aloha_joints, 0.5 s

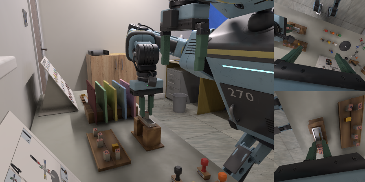R joints -30 130 64 130 100 -76 169, 404 -212 109, 0 0 -100, 100 -9 0, 19. L joints 141 9 -72 91 -71 110 -92, 432 -6 312, 0 0 -100, 0 100 0, 110. Torso joints 311. Base. Camera 735 349 365, -45 -86 -26, -89 46 -1
[2.465, 0.163, -1.251, 1.587, -1.235, 1.919, -1.606, 1.00, -0.530, 2.262, 1.122, 2.261, 1.743, -1.329, 2.954, 0.17, 0.311, 0.000, 0.000, 0.000]

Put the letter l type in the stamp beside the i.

[2.465, 0.163, -1.251, 1.587, -1.235, 1.919, -1.606, 1.00, -0.538, 2.259, 1.112, 2.261, 1.728, -1.319, 2.951, 0.00, 0.311, 0.000, 0.000, 0.000]
